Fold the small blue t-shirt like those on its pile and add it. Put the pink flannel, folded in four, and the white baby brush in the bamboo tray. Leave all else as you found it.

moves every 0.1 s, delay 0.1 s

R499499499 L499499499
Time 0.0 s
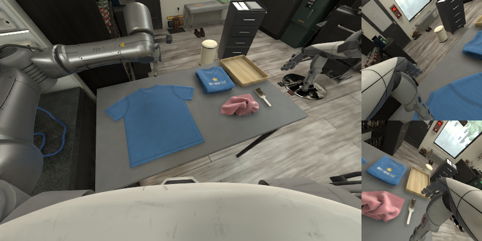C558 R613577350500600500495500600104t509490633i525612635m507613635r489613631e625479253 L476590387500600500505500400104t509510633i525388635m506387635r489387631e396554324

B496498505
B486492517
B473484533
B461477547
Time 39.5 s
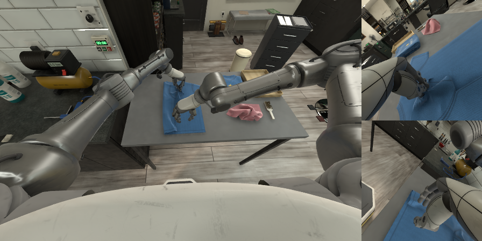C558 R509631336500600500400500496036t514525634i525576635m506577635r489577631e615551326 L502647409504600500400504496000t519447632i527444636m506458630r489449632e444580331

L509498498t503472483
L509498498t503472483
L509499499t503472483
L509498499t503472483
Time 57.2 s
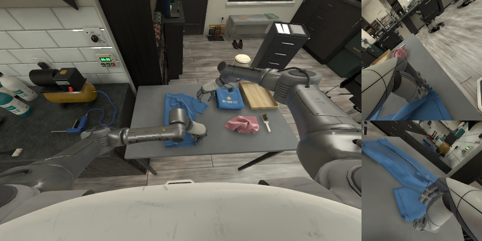C558 R547663397494600499400494495045t514520634i524582636m507581635r489582631e601575330 L528665323502600500400502496000t517457634i527446636m506447636r489449631e419619301

R498504498 L501501499t505463480
R499501498 Lt505463480
L500499499500500500500t505463480
Lt505463480
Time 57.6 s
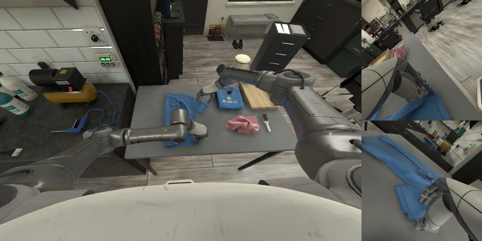C558 R547667397494600499400494495045t514520634i524582636m507581635r489582631e599576330 L530666323500600500400500496000t517457634i527446636m506447636r489449631e420619301

Lt505463480
Lt505463480
R498498499 L498499499t505463480
Lt505463480
Lt505463480
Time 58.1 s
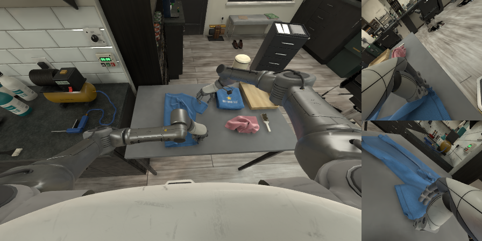C558 R546668397494600500400494495045t514520634i524582636m507581635r489582631e599576330 L529666323500600500400500496000t517457634i527446636m506447636r489449631e420619301

Lt505463480
Lt505463480
Lt505463480
R499499499 Lt505463480
R499502498 Lt505463480
R499504498 Lt505463480
R499504498 Lt505463480
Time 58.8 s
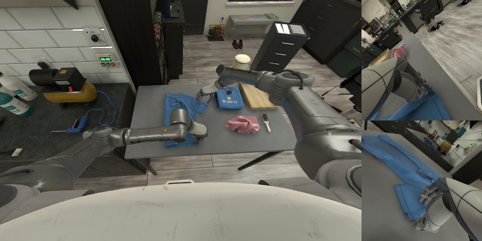C558 R546668397494600499400494495045t514520634i524582635m507581635r489582631e599576331 L529666323500600500400500496000t517457634i527446636m506447636r489449631e420619301

R499502498 Lt505463480
Lt505463480
Lt505463480
Lt505463480
R499501498m500499500r500499500 Lt505463480
Rt500503500i500496500m500496500r500496500 Lt505463480
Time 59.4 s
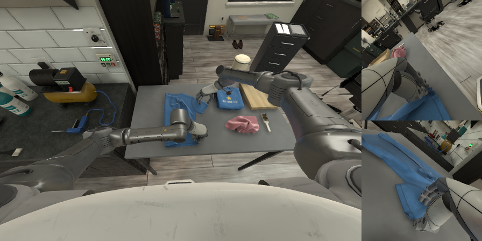C558 R546669398494600500400494495045t514520634i524582636m507581635r489582631e598577331 L529666323500600500400500496000t517457634i527446636m506447636r489449631e420619301

R498501498t501504500i500495500m500495500r500495500 Lt505463480
R497502498i500495500m500495500r500495500 Lt505463480
Rt501505500i500495500m500495500r500495500 Lt505463480
R497502498i500495500m500495500r500495500 Lt505463480
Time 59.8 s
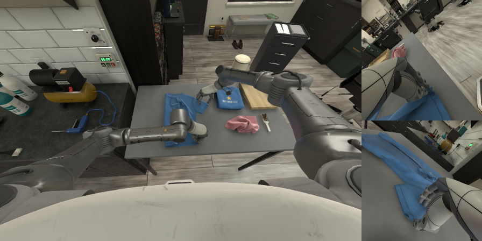C558 R546669398495600500400495495040t514520634i524576636m507576635r489576631e598577331 L529666323500600500400500496000t517457634i527446636m506447636r489449631e420619301

R496502498i500495500m500495500r500495500 Lt505463480
Rt501506500i500495500m500495500r500495500 Lt505463480
R496502498i500495500m500494500r500495500 L499499499t505463480
R496502497t501507500i500494500m500494500r500495500 Lt505463480
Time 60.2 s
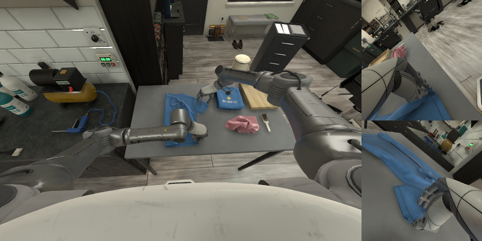C558 R546669398495600500400495495034t514520634i524571636m507570636r489570631e598577331 L529666323500600500400500496000t517457634i527446636m506447636r489449631e420619301

R496502497t501507500i500494500m500494500r500495500 Lt505463480
Rt501508500i500494500m500494500r500495500 Lt505463480
R496502497t501509500i500494500m500494500r500495500 Lt505463480
Rt502510500i500494500m500494500r500494500 Lt505463480
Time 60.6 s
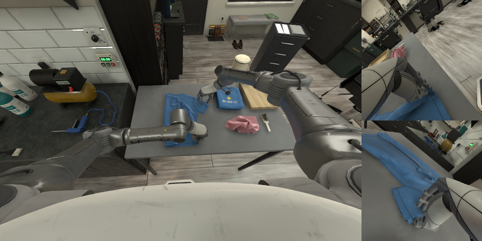C558 R545669398495600500400495495023t514523635i525563636m507562636r489563632e597577331 L529666323500600500400500496000t517457634i527446636m506447636r489449631e420619301

R496503497t502510499i500494499m500494499r500494500 Lt505463480
R496503497t502511499i500493499m500494499r500494500 Lt505463480
R496503497t502510499i500494499m500494499r500494500 Lt505463480
R496502497t501508499m500495500r500495500 Lt505463480
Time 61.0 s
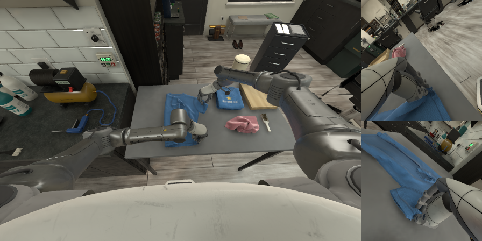C558 R544669398495600500400495495008t515531635i525555635m507555635r489556632e597577331 L529666323500600500400500496000t517457634i527446636m506447636r489449632e420619301

R496502497t501508499i500497499 Lt505463480
Rt501508500 Lt505463480
Lt505463480
Rt502509499 Lt505463480
